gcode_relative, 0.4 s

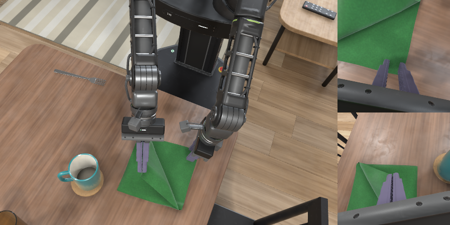R 772 101 85, 52 22 -83, 39 -92 0, 2. L 647 213 27, 2 -20 -98, -99 -13 0, 22. Camera 1056 246 904, -50 -15 -85, -39 92 7

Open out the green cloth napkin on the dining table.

T1 G91 G1 X0.0 Y0.0 Z0.0 A0.0 B0.0 C0.0 S0.0
T2 G91 G1 X0.1 Y-0.5 Z-12.4
